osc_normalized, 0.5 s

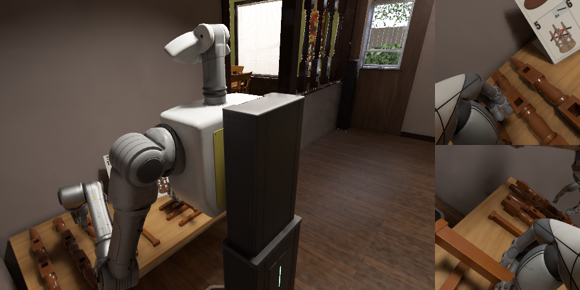R 441 -118 701, -1 -1 -100, 1 100 -1, 14, tips 16 33 134, 25 63 135, 7 63 135, -11 63 131. L 585 278 718, -1 0 -100, -98 17 1, 55, tips 13 -15 134, 25 -86 136, 6 -86 135, -11 -87 131. Base. Camera -430 485 1411, 65 -65 -39, -72 -69 -4

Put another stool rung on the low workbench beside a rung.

[0.167, 0.488, -0.136, -0.008, -0.002, 0.028, 0.99, 0.000, 0.000, 0.000, 0.000, 0.000, 0.000, 0.000, 0.000, 0.000, 0.000, 0.000, 0.000, 0.092, 0.230, -0.009, 0.000, -0.003, 0.537, -0.06, 0.000, 0.000, 0.000, 0.000, 0.000, 0.000, 0.000, 0.000, 0.000, 0.000, 0.000, 0.000, 0.000, 0.000, 0.000]
